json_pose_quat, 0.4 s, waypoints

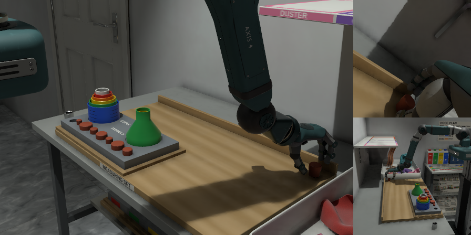R 697 -191 52, 35 -11 -93, 89 -29 36, 42, tips 15 18 125, 21 75 125, 4 76 125. Base. Camera -62 -587 477, 61 71 -37, 76 -65 1
{"arm": {"position": [0.697, -0.191, 0.052], "rotation": [0.150, 0.795, 0.577, 0.109], "gripper": 0.042, "thumb": [0.015, 0.018, 0.125], "index": [0.021, 0.075, 0.125], "middle": [0.004, 0.076, 0.125]}, "base": [0.000, 0.000, 0.000]}

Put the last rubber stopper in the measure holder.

{"arm": {"position": [0.699, -0.191, 0.051], "rotation": [0.001, 0.810, 0.587, 0.001]}}
